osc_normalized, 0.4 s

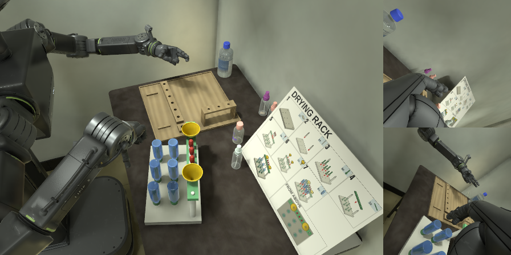R 343 -259 257, 6 0 -100, 31 95 2, 81, tips 12 -10 103, 20 89 104, 5 89 105, -8 33 56, -18 32 50. L 541 165 217, -4 -96 27, -97 10 21, 81, tips 12 11 103, 20 -88 105, 5 -89 105, -8 -34 56, -18 -33 50. Base. Camera 383 -762 875, 15 65 -75, 97 -24 -1

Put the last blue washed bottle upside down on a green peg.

done
